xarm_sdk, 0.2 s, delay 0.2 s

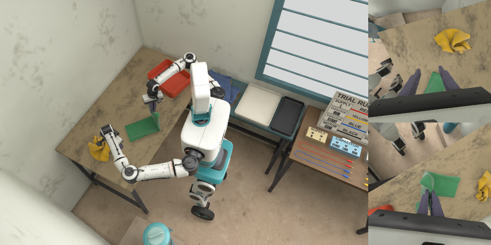R 466 -142 1005, 10 10 -99, 71 69 14, 8. L 584 168 991, 10 -14 -98, 95 -27 13, 60. Base. Camera -174 761 2596, 21 -47 -85, -94 -35 -4
right.set_servo_cartesian([465.8, -142.1, 1005.1, 172.0, 0.1, 134.5])
right.set_gripper_position(51)
left.set_servo_cartesian([584.1, 168.1, 991.4, 172.3, 6.4, 73.4])
left.set_gripper_position(400)
base.move(0.0, 0.0, 0.0)

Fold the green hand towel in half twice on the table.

right.set_servo_cartesian([453.6, -176.5, 1004.7, 172.1, -0.2, 130.1])
right.set_gripper_position(45)
left.set_servo_cartesian([583.9, 169.4, 991.3, 172.3, 6.4, 73.9])
base.move(0.0, 0.0, 4.2)
